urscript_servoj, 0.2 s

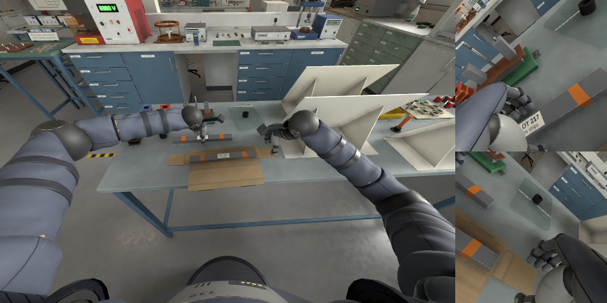R joints 48 40 -46 114 38 -88 45, 552 -173 68, 0 0 -100, 99 11 0, 48, tips 15 15 124, 21 78 126, 4 79 125, -13 79 122, -27 81 109. L joints 84 28 -99 85 -130 64 -106, 656 113 19, 0 0 -100, -100 -8 0, 53, tips 15 -13 124, 21 -81 125, 4 -81 125, -12 -82 122, -28 -84 110. Torso joints 670. Base. Head 0 49. Camera 128 0 518, 66 0 -75, 0 -100 0
servoj([0.8407, 0.7031, -0.7957, 1.9876, 0.6663, -1.5358, 0.7786]) # right
rq_move(127) # right
set_thumb([0.015, 0.015, 0.124]) # right
set_index([0.021, 0.078, 0.126]) # right
set_middle([0.004, 0.079, 0.125]) # right
set_ring([-0.013, 0.079, 0.122]) # right
set_little([-0.027, 0.081, 0.109]) # right
servoj([1.4736, 0.4946, -1.7239, 1.4789, -2.2758, 1.1103, -1.8482]) # left
rq_move(113) # left
set_thumb([0.015, -0.013, 0.124]) # left
set_index([0.021, -0.081, 0.125]) # left
set_middle([0.004, -0.081, 0.125]) # left
set_ring([-0.012, -0.082, 0.122]) # left
set_little([-0.028, -0.084, 0.110]) # left
set_torso([0.670])
set_base([0.000, 0.000, 0.0000])
set_head([0.0003, 0.8498])

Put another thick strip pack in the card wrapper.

set_index([0.021, 0.077, 0.126]) # right
set_middle([0.004, 0.078, 0.125]) # right
servoj([1.4721, 0.4909, -1.7233, 1.4638, -2.2677, 1.1046, -1.8598]) # left
rq_move(140) # left
set_thumb([0.015, -0.018, 0.124]) # left
set_index([0.021, -0.076, 0.125]) # left
set_middle([0.004, -0.077, 0.125]) # left
set_ring([-0.012, -0.077, 0.122]) # left
set_little([-0.028, -0.080, 0.109]) # left
